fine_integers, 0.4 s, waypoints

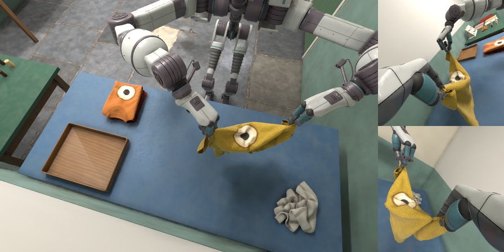R 860 4 414, 19 22 -95, 55 78 30, 0, tips 13 50 151, 26 62 154, 9 55 79. L 746 302 414, 22 -20 -95, -61 73 -30, 0, tips 22 -48 152, 28 -67 154, 9 -56 79. Base. Camera 1121 14 1053, -38 -12 -92, -25 97 -2
85996,379,41401,9189,28502,4183,0,1272,5040,15079,2551,6188,15387,877,5539,7880,74556,30198,41382,-10199,27949,-4017,0,2217,-4847,15160,2825,-6706,15377,864,-5604,7878,0,0,0

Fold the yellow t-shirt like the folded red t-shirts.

88053,-4181,42679,9678,27864,4283,0,2376,7046,14371,2934,4179,14484,877,5519,7898,79363,27908,42611,-10371,27378,-4195,0,2407,-6801,14374,2876,-4809,14544,864,-5614,7880,6,-18,-1
